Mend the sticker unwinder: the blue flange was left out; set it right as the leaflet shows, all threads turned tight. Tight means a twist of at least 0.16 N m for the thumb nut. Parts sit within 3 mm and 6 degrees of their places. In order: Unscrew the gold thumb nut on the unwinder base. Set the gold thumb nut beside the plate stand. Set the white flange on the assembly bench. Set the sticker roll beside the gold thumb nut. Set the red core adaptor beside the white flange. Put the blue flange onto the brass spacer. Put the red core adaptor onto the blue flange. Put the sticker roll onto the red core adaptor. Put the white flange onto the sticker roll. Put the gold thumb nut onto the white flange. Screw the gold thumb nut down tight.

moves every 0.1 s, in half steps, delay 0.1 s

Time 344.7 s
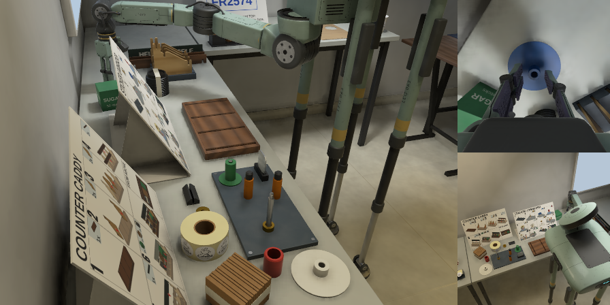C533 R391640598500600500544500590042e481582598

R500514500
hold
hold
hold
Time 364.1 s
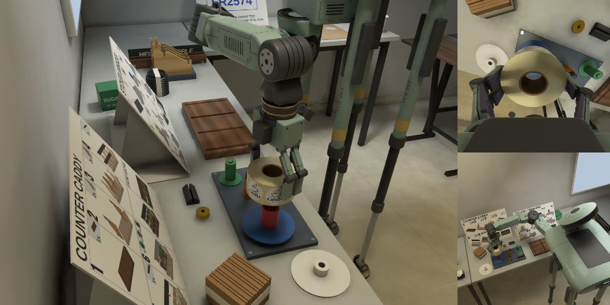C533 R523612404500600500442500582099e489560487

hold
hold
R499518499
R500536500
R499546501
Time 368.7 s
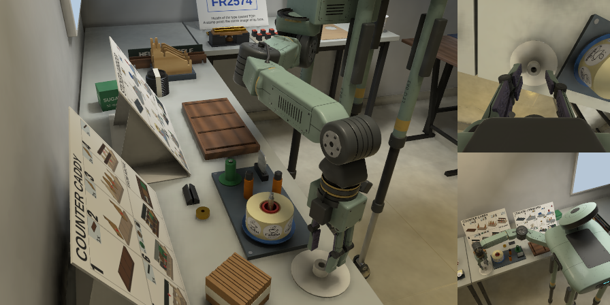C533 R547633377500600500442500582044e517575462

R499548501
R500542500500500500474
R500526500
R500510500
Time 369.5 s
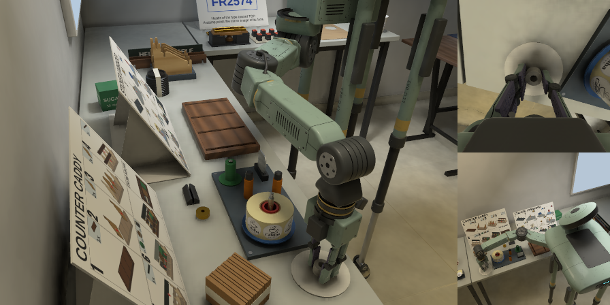C533 R547643377500600500442500582028e516579462

R500434500
R499416501
R495406506
R486400515
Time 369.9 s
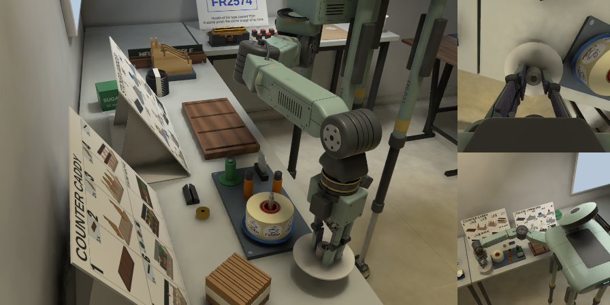C533 R547628377500600499442500582028e516574462

R470412535
R453430554
R439460569
R431482578
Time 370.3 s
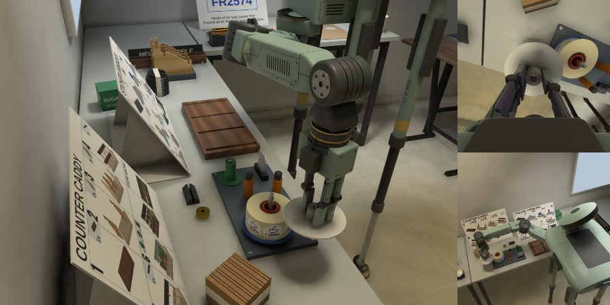C533 R539611386499600499442501582028e510564468

R432498579
R436506575e428488569
R455514554
R472520534
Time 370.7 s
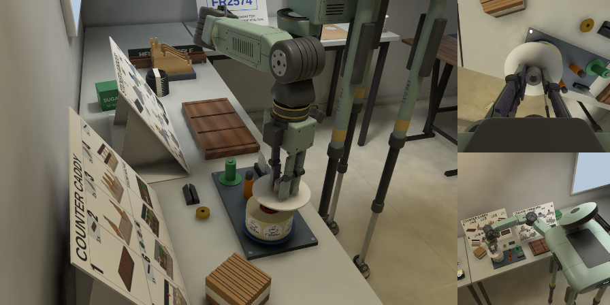C533 R526611401499600499442501582028e493560483

R488516513
hold
hold
R501500501
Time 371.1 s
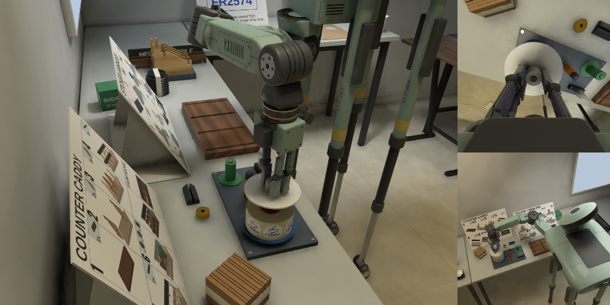C533 R524613404500600500442500582028e489561487

hold
hold
R497504500
R497510500
R499518501
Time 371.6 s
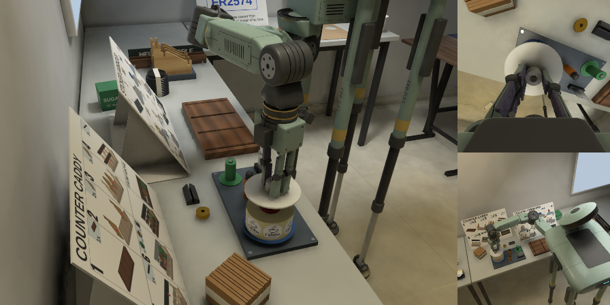C533 R524613404500600500442500582028e488561487

R500522500
R500524500
R500522500
R500524500
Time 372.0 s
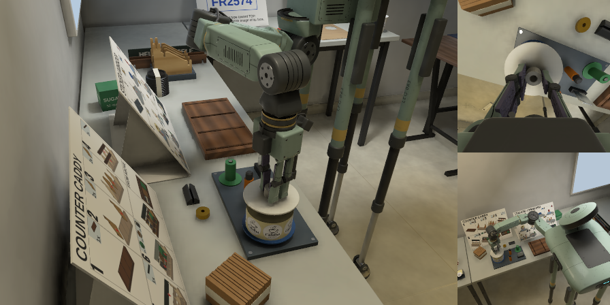C533 R523618404500600500442500582028e488563487

R500526500
R500526500
R500520500
hold
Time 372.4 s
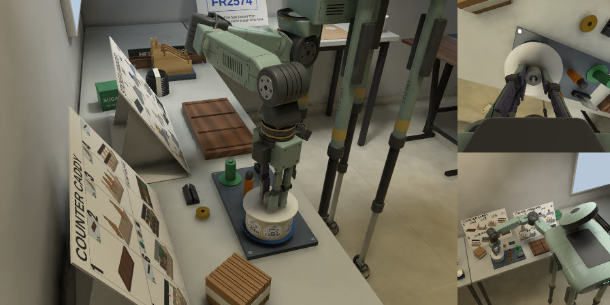C533 R523623404500600500442500582028e487565487

hold
R500502500500500500515
hold
hold
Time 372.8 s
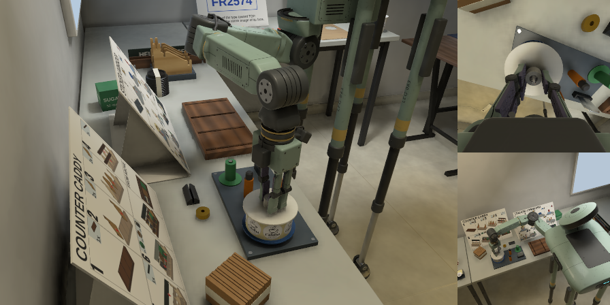C533 R523624404500600500442500582028e487566487

hold
hold
hold
R500494500
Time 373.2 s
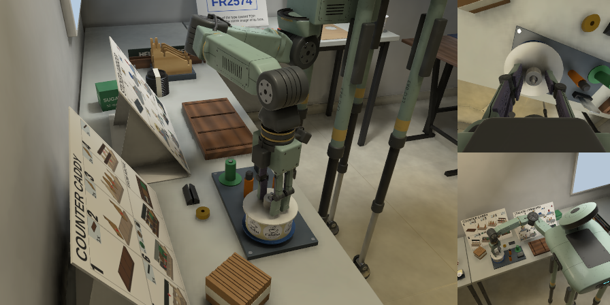C533 R523624404500600500442500582043e487566487

R500468500
R496442502
R479438508
R454454515
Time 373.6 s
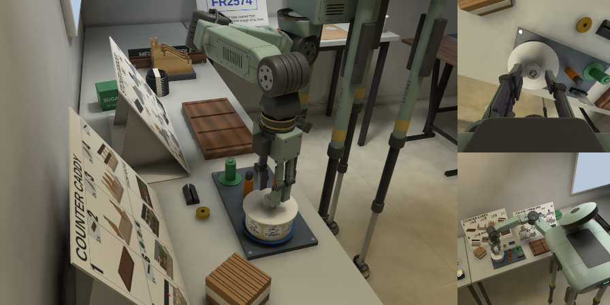C533 R523616405500600500442500582043e487563487

R425476526
R406492533
R395504537
R395516537
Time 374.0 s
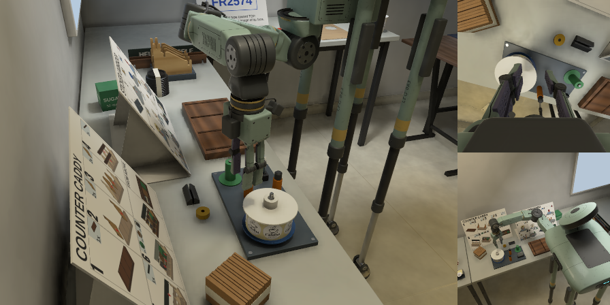C533 R506612410500600499442500582043e482561495

R408542532
R427568525
R457584514
R480586506500500500500
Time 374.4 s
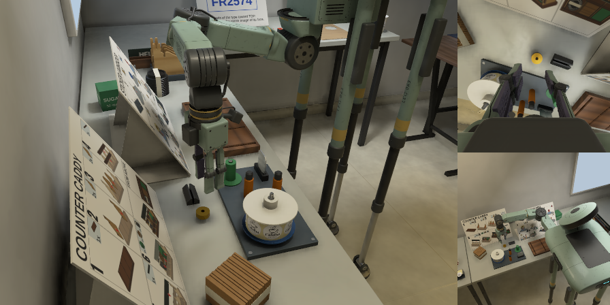C533 R488622417500600500442500582043e475566505

R493570502
R497542500
R500520500
hold
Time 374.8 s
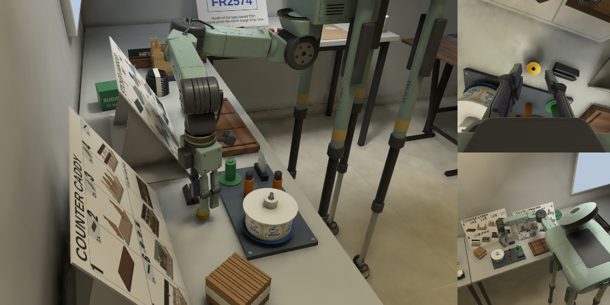C533 R487635417500600500442500582043e472573506

hold
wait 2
R500518500
R500538500
R500546500
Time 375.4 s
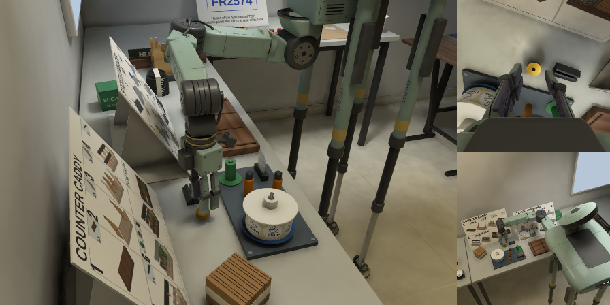C533 R487636417500600499442501582043e472574506

R501538499500500500477
R503524500
R500510500
hold
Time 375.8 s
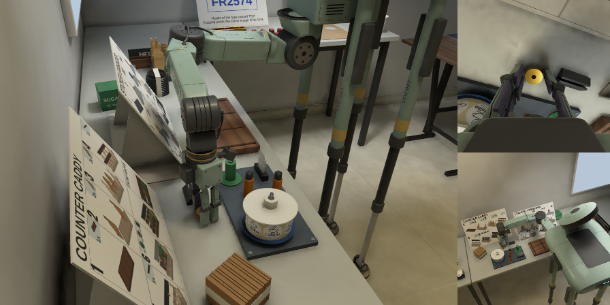C533 R487644417500600500442500582037e472578506

hold
R500500500
hold
R500496500
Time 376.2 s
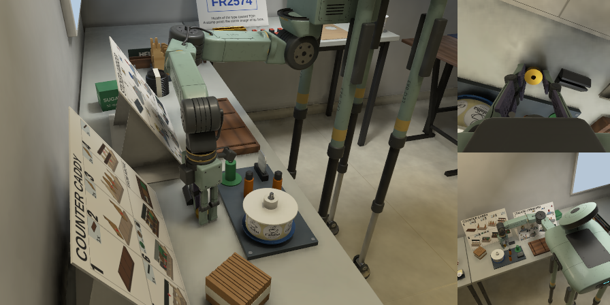C533 R487645417500600500442500582030e472578506

R500480500
R500460500
R500438500
R503422500
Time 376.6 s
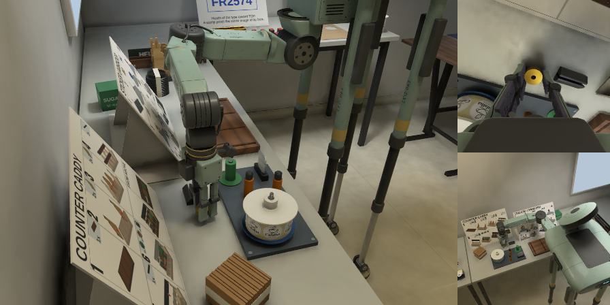C533 R487640417500600500442500582030e472576506

R508404497
R521398492
R547410484
R575432474
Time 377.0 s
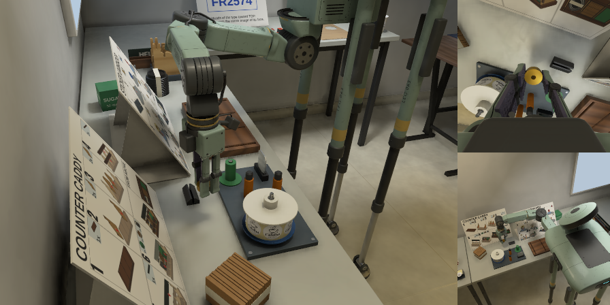C533 R489622416500600499442501582030e474567506

R595462468
R606482465
R605498466
R595504468
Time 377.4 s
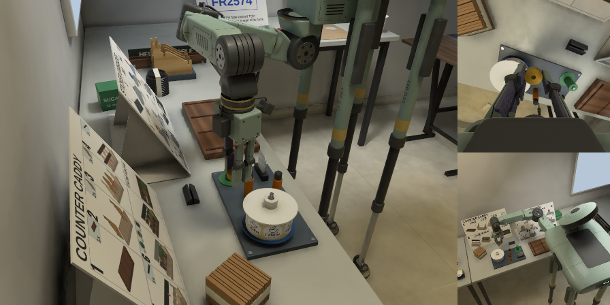C533 R508612410500600500442500582030e482561496

R573512475
R546518485
R518514495
hold
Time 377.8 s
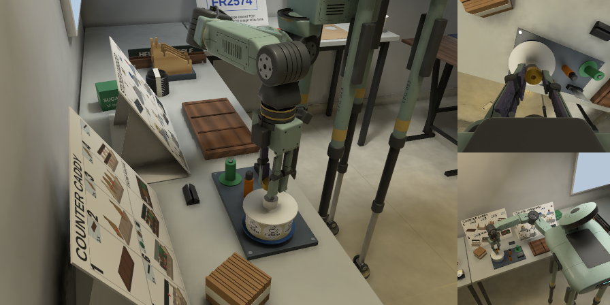C533 R523614405500600500442500582030e488562487

hold
R500500500
R500502500
R499508499
R499514499e500498500
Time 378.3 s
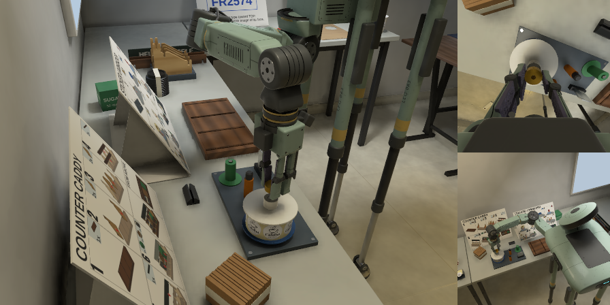C533 R524615405500600500442500582030e488562487

R500516500
R500514500500502500500
R500510500500516500500
R500502500500534500500
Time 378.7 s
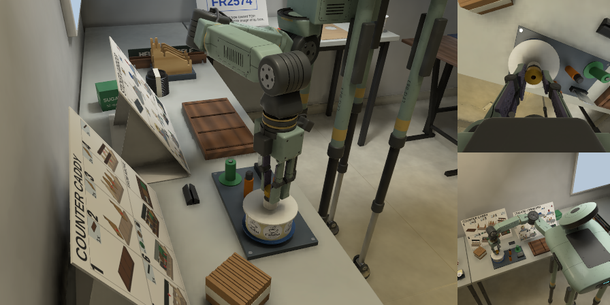C533 R524618405500600500443500582030e487563487

R500502500500568500500
R500502500500598500500
R500502500500610500500
R500502500500614500500e503494500
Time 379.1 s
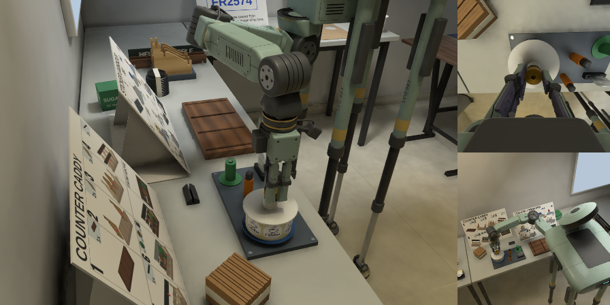C533 R524618404500600500484500599030e488560488

R499502501500614500500e500504497
R499502501500616500500
R499502501500616500500e500500500
R499502501500614500500e499506499
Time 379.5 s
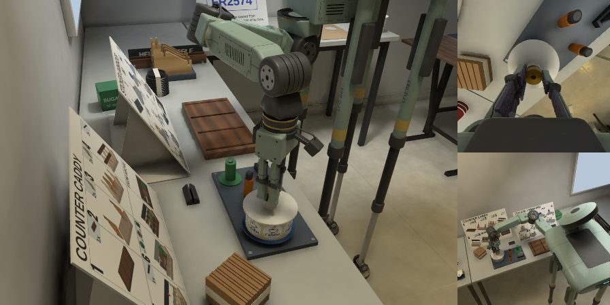C533 R524618404500600500563500577030e489559488

R499502501501612499500
R500502503501614499500e500500500
R500502503501614499500e499504499
R500502503501612499500
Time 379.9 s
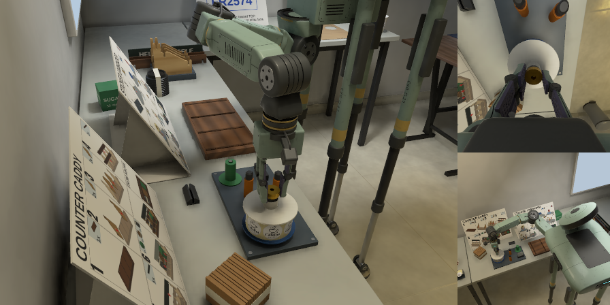C533 R524618404500600499600500505030e489559488

R500502503501616499500e499502499
R500502503501614499500e496510499
R502502504501614499500
R502502504501616499500e501494501
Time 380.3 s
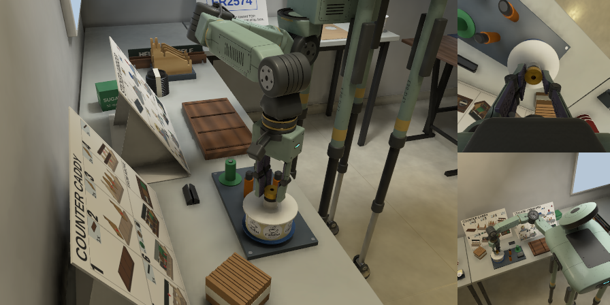C533 R524618404500600500572500430030e489559488

R502502504501614499500e497506500
R503502503501612499500
R503502503501612499500
R503502503500612500500
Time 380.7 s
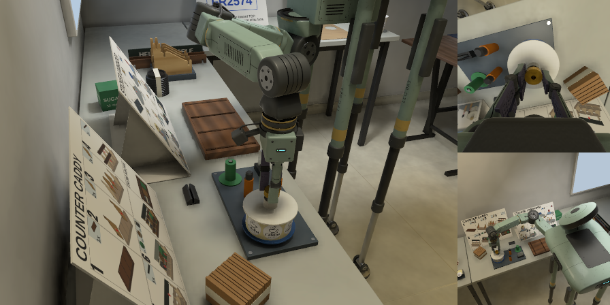C533 R523618404500600500496500400030e489559488

R503502503500602500500
R503502503500584500500
R503502500500550500500
R503502500500520500500
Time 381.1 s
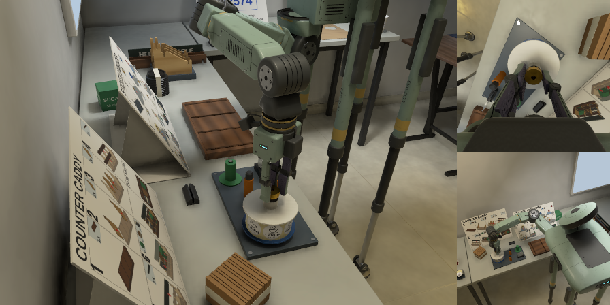C533 R523618404500600500430500428030e491554489

hold
hold
R503502500499482499510
R501502499499462499508
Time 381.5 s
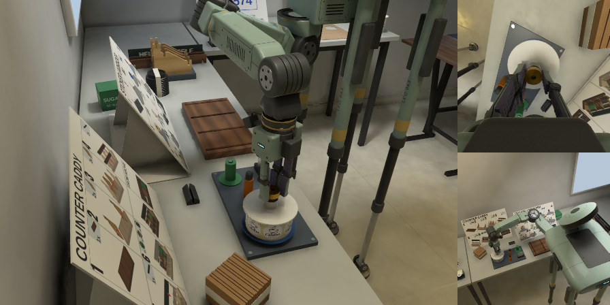C533 R523618404500600500424500435030e491553489

R501500499500432500500e491524495
R499498499500404500500
R500500500500390500500
R500500500500388500500
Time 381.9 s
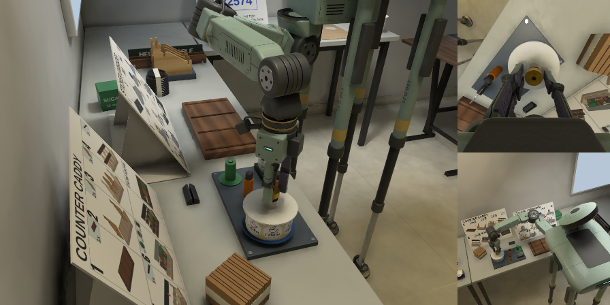C533 R524618404500600500461500408038e489557488

R500500500500388500500
R500500500500386500500
R500502500499388501500
R500500500500388500500
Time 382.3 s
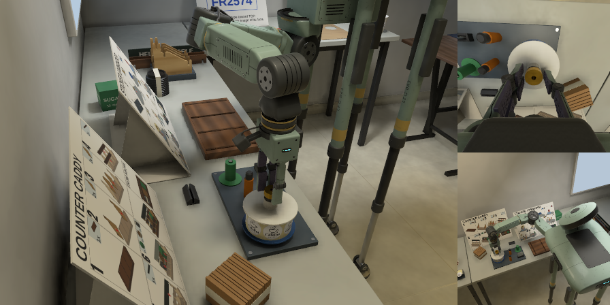C533 R523618404501600500541500409038e488562487

R500500500500388500500
R501500499500388500500
R501502501500388500500
R500500500500390500500
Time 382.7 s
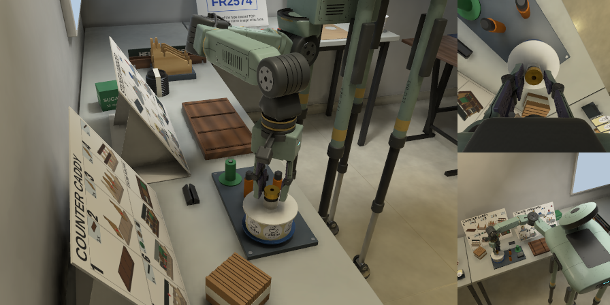C533 R524618404500600500595500468038e487566486

R500500500500388500500
R500500500500386500500
R500500500500386500500
R500500500500388500500
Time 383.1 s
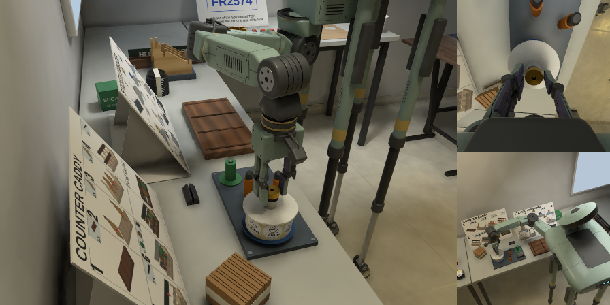C533 R524618404500600500588500548038e487569486

R500500500500390500500
R500500500500390500500
R500500500500390500500
R500502500500388500500
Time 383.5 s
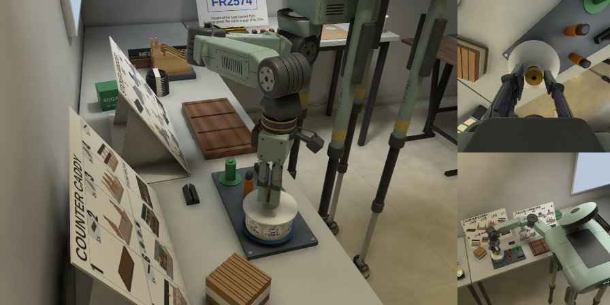C533 R524618404500600500526500597038e486571485

R500500500500386500500
R500500500500388500500
R500500500500388500500
R500500500500394500500
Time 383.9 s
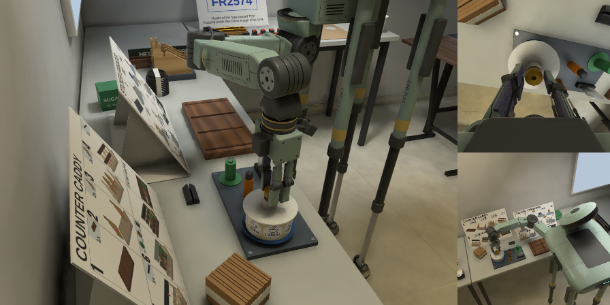C533 R524618404500600500446500584038e486574485

R500500500500412500500
R500500500500436500482
R500500500500472500500
R500500500500510500500
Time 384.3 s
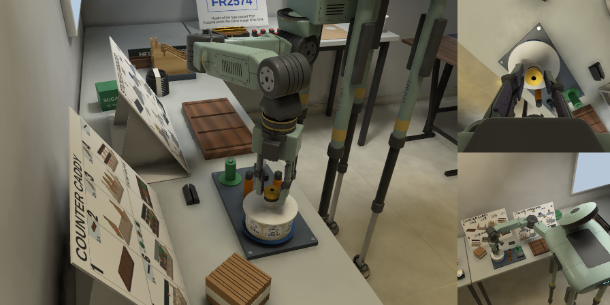C533 R524618404500600500406500534038e486575484

R500500500500556500500
R500500500500594500500
R500500500500612500500
R500500500500614500500
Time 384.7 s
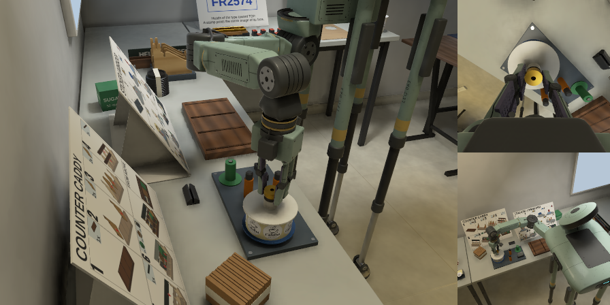C533 R523618404500600500422500563030e486574485

R501500499500612500500
R501500499500612500500
R501500499500616500500
R501500499500616500500
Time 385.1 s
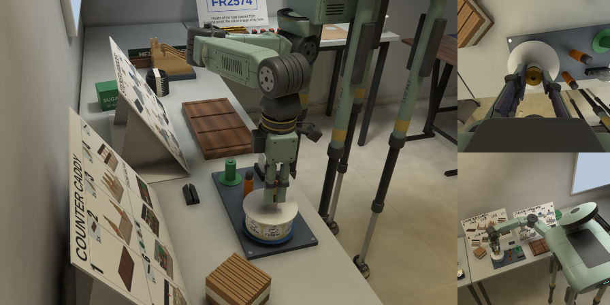C533 R523618404500600500494500600030e486571485

R501500499500614500500
R500500497500612500500
R500500497500612500500
R500500497500612500500
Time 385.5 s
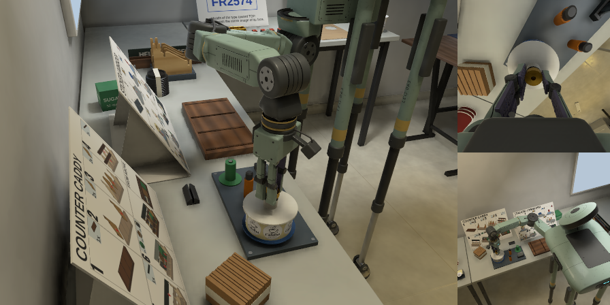C533 R524619404500600500571500571030e487568486

R500500497500616500500
R500500497500614500500
R500500497500614500500
R499500499500614500500
